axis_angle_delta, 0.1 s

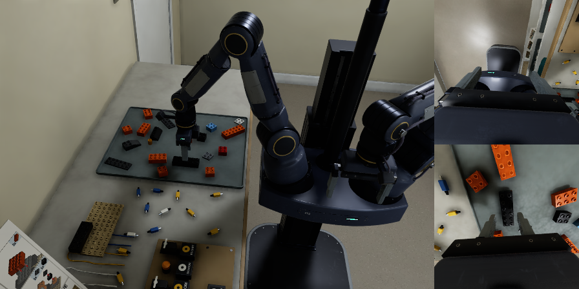R -6 -500 63, 0 0 -100, -100 -1 0, 47. L 308 -21 264, 0 0 -100, 0 -100 0, 110. Base. Camera 945 -304 906, -77 -7 -64, -12 99 4

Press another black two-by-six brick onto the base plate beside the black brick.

right position: 0.0 -0.1 -0.3; rotation: 0.22 -0.06 0.97 0.1
left position: 0.0 0.0 0.0; rotation: -0.78 -0.63 0.05 0.1
base: 0.0 0.0 0.0
